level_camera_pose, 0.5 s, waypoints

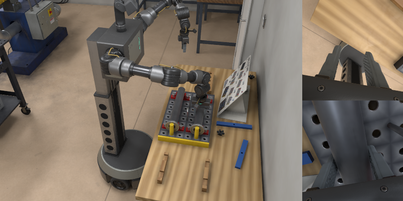R 269 1304 1422, 0 100 0, -97 0 23, 51. L 209 1156 1994, 0 100 0, 14 0 -99, 39. Base. Camera 2238, -2 64 77, 100 3 0
R567826605500600500403500523051 L552789749500600500514500401039 B500500500

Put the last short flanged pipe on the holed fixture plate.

R567826605500600500403500524071 L552789748500600500514500401039
